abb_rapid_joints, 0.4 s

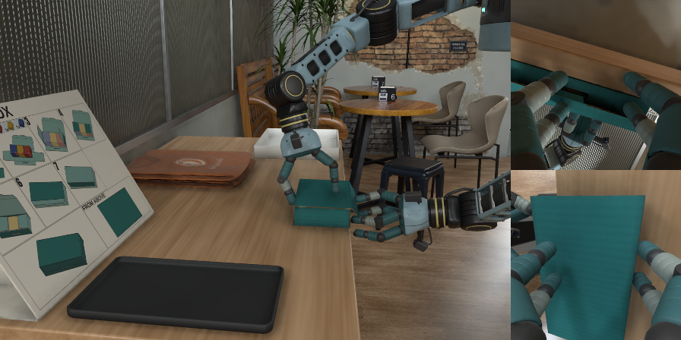R joints 74 -10 -120 39 123 -66 39, 453 56 54, -29 16 -94, 96 4 -29, 76, tips 19 -46 131, 19 47 131, -19 47 131, -19 -46 131. L joints 1 25 -79 81 -90 -65 48, 354 60 5, 97 -17 -15, 13 96 -26, 52, tips 18 34 131, 19 -35 131, -19 -37 131, -19 38 132. Torso joints 822. Base. Camera 430 1025 354, 14 -96 -25, -99 -15 -1
T_ROB_R: MoveAbsJ [74.3,-9.9,-120.4,38.6,122.7,-66.3,39.3], vmax, fine, tool0;
T_ROB_R: g_MoveTo 76.1;
T_ROB_R: Set_thumb [18.8,-45.7,130.9];
T_ROB_R: Set_index [18.6,46.6,130.7];
T_ROB_R: Set_middle [-18.6,46.7,130.9];
T_ROB_R: Set_ring [-18.6,-45.6,131.0];
T_ROB_L: MoveAbsJ [0.5,25.0,-78.5,80.7,-89.5,-65.3,48.0], vmax, fine, tool0;
T_ROB_L: g_MoveTo 52.3;
T_ROB_L: Set_thumb [18.3,33.9,131.5];
T_ROB_L: Set_index [18.6,-34.6,131.3];
T_ROB_L: Set_middle [-18.6,-36.7,130.9];
T_ROB_L: Set_ring [-18.6,38.3,131.8];
Set_torso [822.4];
Set_base [0.0,0.0,0.0];

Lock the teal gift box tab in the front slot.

T_ROB_R: MoveAbsJ [74.2,-9.9,-120.3,38.8,122.9,-66.5,39.3], vmax, fine, tool0;
T_ROB_R: g_MoveTo 62.7;
T_ROB_R: Set_thumb [18.6,-46.6,131.7];
T_ROB_R: Set_index [18.6,41.5,131.2];
T_ROB_R: Set_middle [-18.6,35.5,131.9];
T_ROB_R: Set_ring [-18.6,-45.4,131.0];
T_ROB_L: MoveAbsJ [-0.2,22.3,-76.0,80.0,-85.7,-66.4,41.6], vmax, fine, tool0;
T_ROB_L: g_MoveTo 52.0;
T_ROB_L: Set_middle [-18.6,-25.4,130.9];
T_ROB_L: Set_ring [-18.6,37.5,131.8];
